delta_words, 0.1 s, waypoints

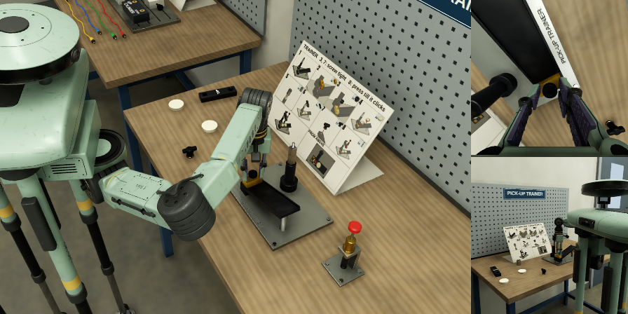R 56 954 943, 0 100 0, -100 0 -1, 33. Base. Camera 1037, 0 69 73, 100 -1 0

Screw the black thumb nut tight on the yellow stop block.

R down 1 ccw 38 B499500500
